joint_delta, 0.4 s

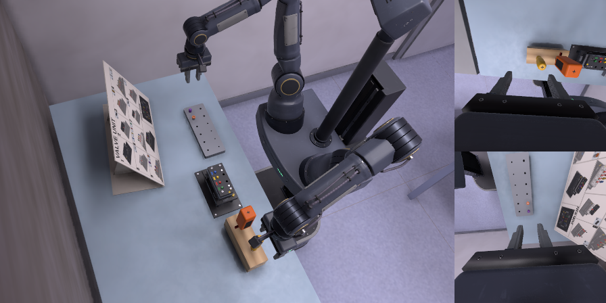R joints 23 6 13 104 -23 68 -91, 383 -336 271, 0 0 -100, 100 -1 0, 29. L joints -39 13 -52 99 -10 69 -9, 407 316 286, 0 0 -100, 0 -100 0, 76. Torso joints 596. Base. Camera 773 490 1349, -30 -40 -86, -90 42 12

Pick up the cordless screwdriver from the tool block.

L422510533534496493628489 B500500500
